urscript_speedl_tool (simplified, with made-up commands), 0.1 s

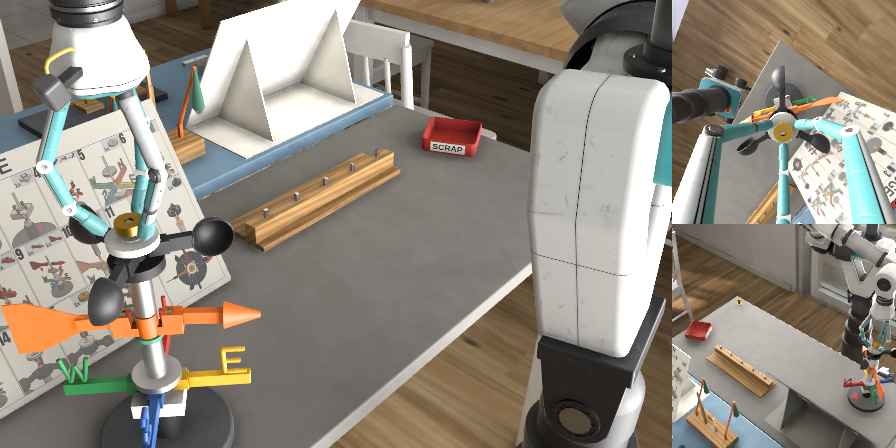R -207 404 617, 0 100 0, -77 0 64, 38, tips 0 -26 200, 22 13 199, -22 12 200. Base. Camera 1462, 0 55 83, 100 0 0

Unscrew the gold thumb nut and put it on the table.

speedl(in_tool([0.002, 0.004, 0.008, 0.00, 0.00, 2.05]), a=5)
rq_move(200)
set_thumb([0.000, 0.000, 0.000])
set_index([0.000, 0.000, 0.000])
set_middle([0.000, 0.000, 0.000])
set_base([0.000, 0.000, 0.00])
